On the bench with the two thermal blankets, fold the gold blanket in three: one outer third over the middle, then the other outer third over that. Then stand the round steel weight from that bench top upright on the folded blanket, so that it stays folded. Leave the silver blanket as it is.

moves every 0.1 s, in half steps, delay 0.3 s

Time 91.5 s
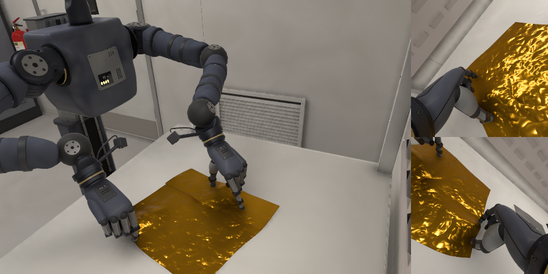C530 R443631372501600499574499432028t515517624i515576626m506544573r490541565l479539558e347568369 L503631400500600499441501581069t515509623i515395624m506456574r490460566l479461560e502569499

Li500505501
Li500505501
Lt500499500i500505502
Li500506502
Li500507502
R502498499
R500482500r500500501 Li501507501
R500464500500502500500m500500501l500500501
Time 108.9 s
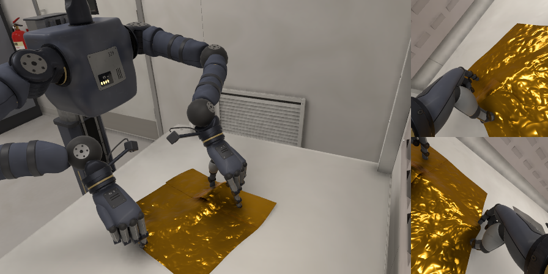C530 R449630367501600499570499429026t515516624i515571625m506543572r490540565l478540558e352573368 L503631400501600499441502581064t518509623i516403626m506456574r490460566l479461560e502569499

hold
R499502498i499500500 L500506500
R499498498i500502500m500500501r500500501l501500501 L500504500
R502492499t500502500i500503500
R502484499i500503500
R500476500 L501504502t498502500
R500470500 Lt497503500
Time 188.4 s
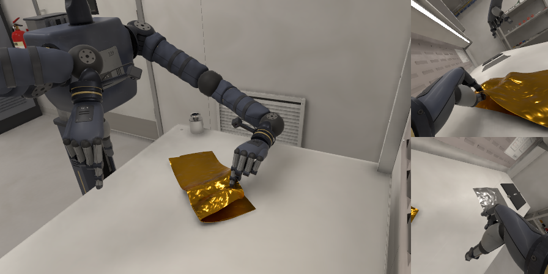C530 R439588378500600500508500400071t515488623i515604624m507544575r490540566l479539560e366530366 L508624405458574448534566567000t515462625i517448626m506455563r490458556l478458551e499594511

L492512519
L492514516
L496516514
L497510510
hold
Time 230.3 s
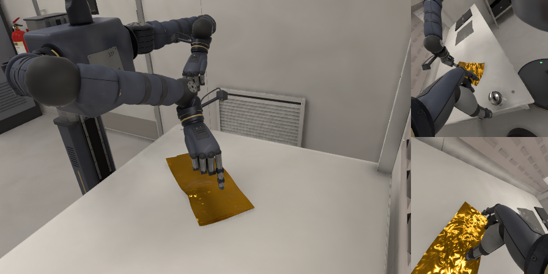C530 R494618406500600499540499408072t515488623i515606624m506544574r490540566l479539560e426541380 L482596496500600500535500594058t515503625i515403626m506456575r490460566l479461559e495557596

Lm499443528r498436542l492444541
Lm500467508r499448517l492441520
Lm500482500r500469500l495458497
Lr500488498l500483494
Lr500494499l501493496
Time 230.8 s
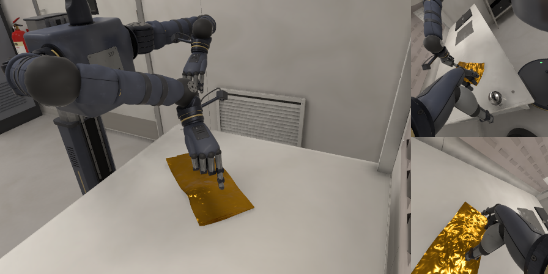C530 R494618406500600499540499408072t515488623i515606624m506544574r490540566l479539560e426541380 L482596496500600500535500594096t515512623i521395624m504401626r487406624l472413609e495557596

hold
hold
R487482490 L499514498t500497502i500503502m500503500r500503500l500503502
R473464478 L498530497t500493502i500507502m500504500r500504500l500502502
R457446465 L496538498501500502500m500504500r500504500
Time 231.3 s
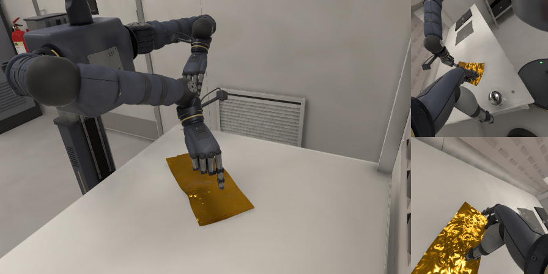C530 R494618406500600499540499408072t515488623i515606624m506544574r490540566l479539560e426541380 L482596496500600500535500594096t515512623i521394624m504394626r488393622l472396602e495557596

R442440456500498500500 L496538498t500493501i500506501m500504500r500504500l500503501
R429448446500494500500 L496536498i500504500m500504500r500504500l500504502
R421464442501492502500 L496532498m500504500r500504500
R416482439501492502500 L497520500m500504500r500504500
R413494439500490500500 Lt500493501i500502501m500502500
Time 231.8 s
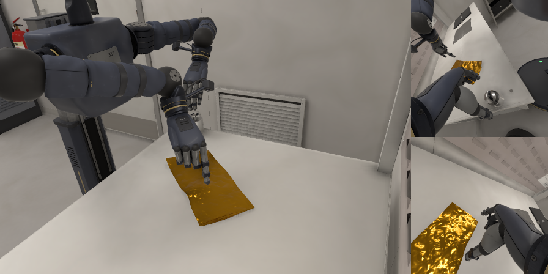C530 R482605396501600499542498409072t515488623i515606624m506544574r490540566l479539560e410534372 L481605495500600500535500594086t515503625i521403626m504400625r488400622l473403606e495559596

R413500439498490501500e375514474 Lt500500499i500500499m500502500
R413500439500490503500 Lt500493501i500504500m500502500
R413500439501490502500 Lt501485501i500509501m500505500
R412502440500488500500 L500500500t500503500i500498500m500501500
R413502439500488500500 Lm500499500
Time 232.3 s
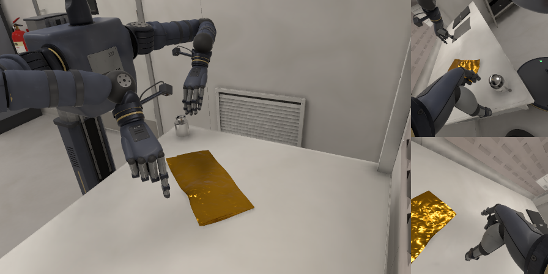C530 R459603380500600499550499413072t515488623i515606624m506544574r490540566l479539560e377537364 L481608495500600500535500594079t515499625i521406625m504404625r488404622l472404607e495560596

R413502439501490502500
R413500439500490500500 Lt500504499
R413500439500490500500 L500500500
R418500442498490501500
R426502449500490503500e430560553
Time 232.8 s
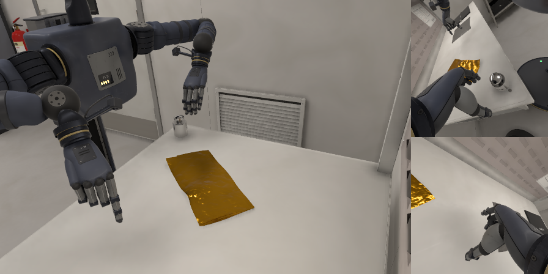C530 R438603366500600500557500418072t515488623i515606624m506544574r490540566l479539560e347550367 L481608495500600500535500594081t515501625i521405626m504405625r488404622l472404607e495560596

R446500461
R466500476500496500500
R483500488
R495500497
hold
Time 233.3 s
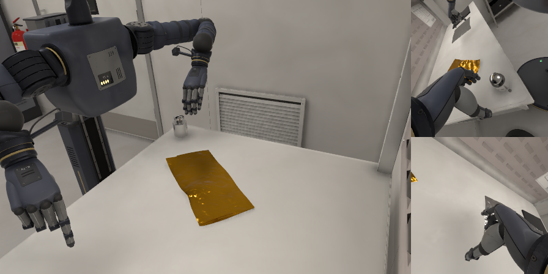C530 R419603353500600500564500423072t515488623i515606624m506544574r490540566l479539560e324567382 L481608495500600500535500594082t515502625i521405626m504405625r488404622l472404607e495560596

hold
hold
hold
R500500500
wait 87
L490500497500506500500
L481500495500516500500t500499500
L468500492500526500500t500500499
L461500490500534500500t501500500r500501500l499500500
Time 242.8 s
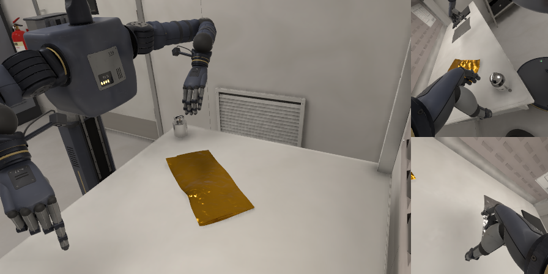C530 R418603352500600500564500423072t515488623i515606624m506544574r490540566l479539560e323567383 L481608495500600500535500594082t515502625i521405626m504405625r488404622l472404607e495560595

L457500488500536500500t500501500i500501500l499500500
L459500487500536500500t500497500i500503500m500503500r500503500l500502501
L463508489500532500500t500491501m500502500
L470516491500524500500t500497500i500502500m500503500l500504501
L482528496500514500500t500496500i500504500m500505500r500504500
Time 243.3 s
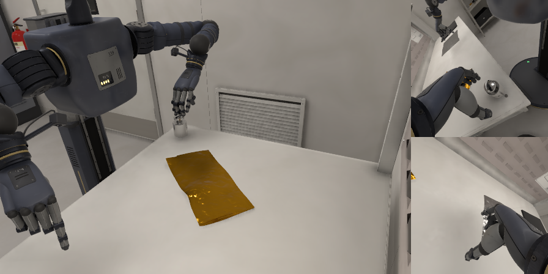C530 R418603352500600500564500423072t515488623i515606624m506544574r490540566l479539560e323567383 L473608493500600500556500583082t515502624i521405626m504405625r488405622l472405607e500562589

L493536498t500497500i500504500r500504500l500504501
L498540501498502501500i500504500m500505500r500504500l500504501e497510500
L500536500t500496500i500505500m500505500r500505500
L500522500m500505500
Lt500497500i500504500r500504500
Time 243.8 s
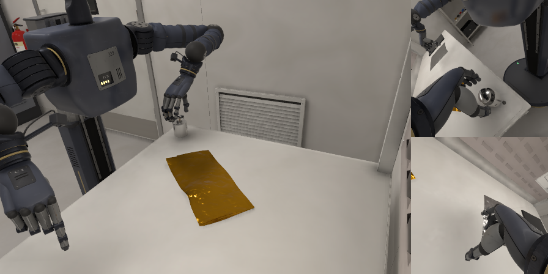C530 R418603352500600500564500423072t515488623i515606624m506544574r490540566l479539560e323567383 L466613491500600500570500571069t515495625i521410625m504411625r488410622l472410609e504566583

Lt500495500i500503500
Lt500486499i500507500m500504499r500506500l500506500
Lt500497500i500505500m500505500l500504500
Lt500497500i500505500m500505500r500505500l500503500
Lt500497500i500505500m500505500r500505500l500503500
